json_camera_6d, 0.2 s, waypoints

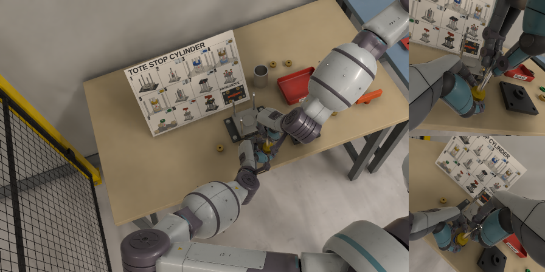R 225 -4 1337, 14 43 89, -55 -71 43, 2, tips 23 44 153, 35 69 155, 9 65 153. L 231 44 1428, 72 -12 69, 54 72 -44, 21, tips 21 -29 153, 22 -85 155, 9 -56 79. Base. Camera 1350, -12 -45 -89
{"right": {"position": [0.225, -0.004, 1.337], "rotation": [-0.821, 0.552, -0.144, -0.554, -0.711, 0.432], "gripper": 0.002, "thumb": [0.023, 0.044, 0.153], "index": [0.035, 0.069, 0.155], "middle": [0.009, 0.065, 0.153]}, "left": {"position": [0.231, 0.044, 1.428], "rotation": [0.441, -0.687, -0.578, 0.542, 0.717, -0.439], "gripper": 0.021, "thumb": [0.021, -0.029, 0.153], "index": [0.022, -0.085, 0.155], "middle": [0.009, -0.056, 0.079]}, "base": [0.000, 0.000, 0.000]}

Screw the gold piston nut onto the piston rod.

{"right": {"position": [0.225, -0.004, 1.338], "rotation": [-0.497, 0.801, -0.332, -0.859, -0.400, 0.320], "gripper": 0.000, "thumb": [0.023, 0.064, 0.146], "index": [0.031, 0.055, 0.150], "middle": [0.008, 0.059, 0.150]}, "left": {"position": [0.232, 0.044, 1.428], "rotation": [0.441, -0.687, -0.578, 0.541, 0.717, -0.440], "gripper": 0.006, "thumb": [0.024, -0.052, 0.147], "index": [0.026, -0.063, 0.149], "middle": [0.009, -0.056, 0.079]}, "base": [0.000, 0.000, 0.000]}
